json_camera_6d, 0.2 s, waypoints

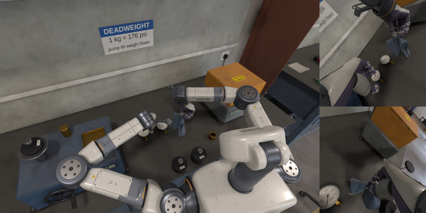R 146 53 1070, -19 76 63, 84 -21 51, 0, tips 13 41 124, 21 51 125, 3 51 125, -12 47 122, -27 49 109. L -43 120 944, -1 70 72, -6 72 -70, 30, tips 15 -24 124, 21 -70 125, 4 -69 125, -12 -70 122, -28 -72 109. Base. Camera 1854, 1 -70 -72
{"right": {"position": [0.146, 0.053, 1.070], "rotation": [-0.515, -0.620, 0.592, 0.835, -0.209, 0.509], "gripper": 0.000, "thumb": [0.013, 0.041, 0.124], "index": [0.021, 0.051, 0.125], "middle": [0.003, 0.051, 0.125], "ring": [-0.012, 0.047, 0.122], "little": [-0.027, 0.049, 0.109]}, "left": {"position": [-0.043, 0.120, 0.944], "rotation": [0.998, 0.045, -0.036, -0.058, 0.715, -0.697], "gripper": 0.030, "thumb": [0.015, -0.024, 0.124], "index": [0.021, -0.070, 0.125], "middle": [0.004, -0.069, 0.125], "ring": [-0.012, -0.070, 0.122], "little": [-0.028, -0.072, 0.109]}, "base": [0.000, 0.000, 0.000]}

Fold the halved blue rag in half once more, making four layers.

{"right": {"position": [0.146, 0.053, 1.071], "rotation": [-0.515, -0.620, 0.592, 0.835, -0.209, 0.508], "gripper": 0.000, "thumb": [0.021, 0.078, 0.103], "index": [0.019, 0.030, 0.114], "middle": [0.005, 0.040, 0.119], "ring": [-0.012, 0.048, 0.122], "little": [-0.027, 0.049, 0.109]}, "left": {"position": [-0.043, 0.120, 0.944], "rotation": [0.998, 0.045, -0.036, -0.058, 0.715, -0.697], "gripper": 0.030, "thumb": [0.015, -0.025, 0.124], "index": [0.021, -0.070, 0.125], "middle": [0.004, -0.069, 0.125], "ring": [-0.012, -0.070, 0.122], "little": [-0.028, -0.072, 0.109]}, "base": [0.000, 0.000, 0.000]}
